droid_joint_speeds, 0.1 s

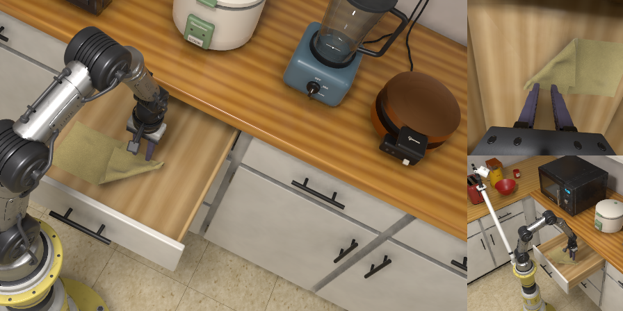R joints 11 17 44 92 0 28 -13, 380 -76 778, 0 0 -100, -2 100 0, 24. Camera -218 -306 1871, 55 2 -84, 38 -89 23

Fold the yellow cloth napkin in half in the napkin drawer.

[-0.16, -0.06, 0.01, 0.06, -0.02, -0.02, -0.95, 0.71]
